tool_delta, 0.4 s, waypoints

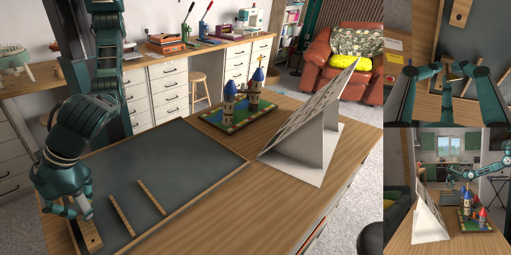R -260 416 288, 0 100 0, 92 0 39, 20, tips 0 -18 152, 16 9 153, -16 9 152. Base. Camera 470, -1 56 83, 100 2 0

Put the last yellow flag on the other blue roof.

R500500506500500500485t500508500i492495499m506497500
